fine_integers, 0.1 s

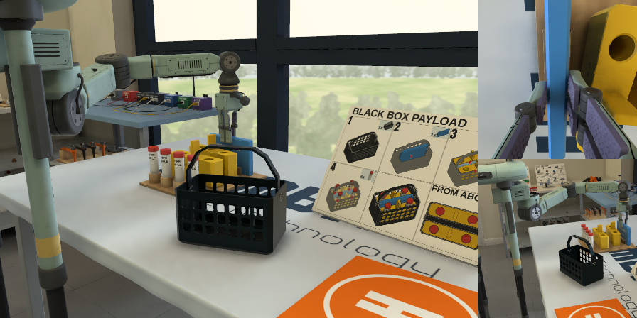R 830 -26 129, 0 0 -100, -100 9 0, 21. Base. Camera -305 -938 414, 77 59 -24, 61 -79 -1
83010,-2578,12878,21144,-23224,7,2065,0,0,0

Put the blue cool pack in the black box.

83010,-2578,14178,21136,-23234,18,0,-15,-5,0
